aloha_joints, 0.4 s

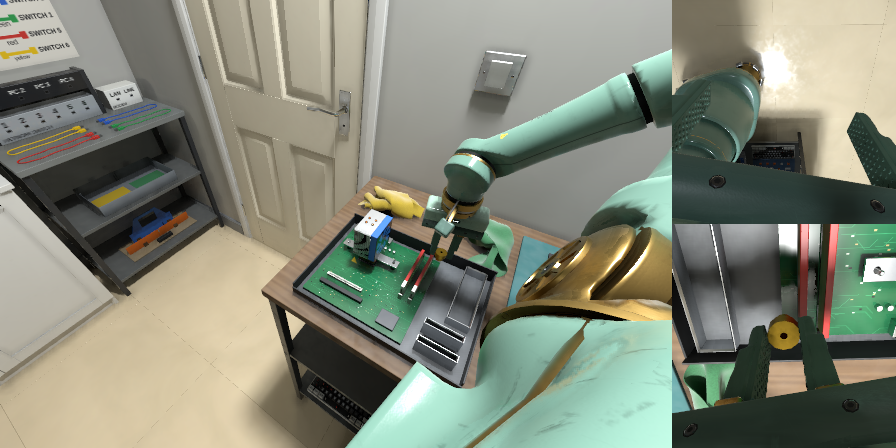R joints 18 114 -51 121 -101 54 -112, 266 -505 107, 0 0 -100, 91 42 0, 24. L joints 53 127 -63 127 127 -80 -64, 221 519 218, 1 0 -100, 100 0 1, 110. Torso joints 345. Base. Head -43 43. Camera 124 -57 567, 53 -50 -68, -68 -73 0
[0.924, 2.214, -1.100, 2.217, 2.216, -1.390, -1.110, 1.00, 0.319, 1.992, -0.886, 2.120, -1.762, 0.948, -1.962, 0.22, 0.345, 0.000, 0.000, 0.000, -0.752, 0.749]

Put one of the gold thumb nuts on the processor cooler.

[0.923, 2.213, -1.100, 2.217, 2.216, -1.390, -1.110, 1.00, 0.244, 1.925, -0.740, 2.108, -1.818, 1.032, -2.216, 0.00, 0.345, 0.000, 0.000, 0.000, -0.751, 0.749]
